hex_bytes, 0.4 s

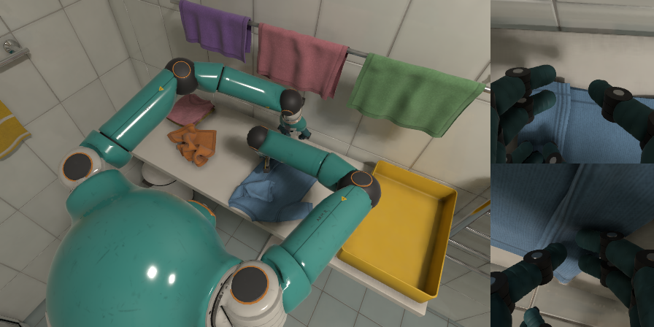R 92 781 639, 28 85 44, -96 22 19, 7, tips 0 -13 145, 12 11 147, -12 12 147. L 162 731 690, 21 91 34, 85 0 -53, 25, tips 0 22 146, 12 -21 146, -12 -21 147. Base. Camera 1667, -2 79 61, 100 2 0

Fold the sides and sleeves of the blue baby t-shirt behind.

7E37E074E7E487A8B8E708007F17FF8008378078008187FA8038067ED800800800CC5800800800800800800800800800800800800
